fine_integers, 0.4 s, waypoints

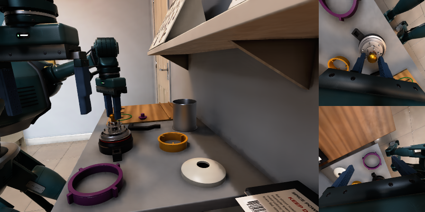R 331 -394 219, 0 0 -100, -98 21 0, 110. L 401 -113 118, 0 0 -100, -59 81 0, 38. Base. Camera 466 -706 286, 14 96 -25, 99 -16 -4
33106,-39438,21920,19777,-24408,-25,11000,40070,-11344,11809,-9665,29854,-14,3779,0,0,0

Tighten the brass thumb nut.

33098,-39398,21964,19778,-24409,-24,11000,40036,-11381,11797,-15642,27223,-4,3879,61,-28,-3
